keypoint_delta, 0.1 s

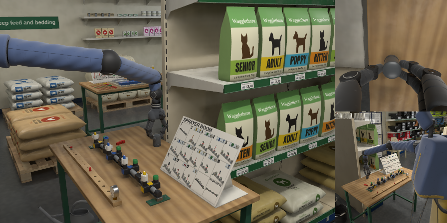R -75 668 1782, 0 100 0, -84 0 -54, 38, tips 0 -30 176, 15 30 178, -15 30 178. Base. Camera 1584, 0 28 96, 100 1 0

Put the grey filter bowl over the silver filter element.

R501493500487501494512501508t500515495i500487496m500487497
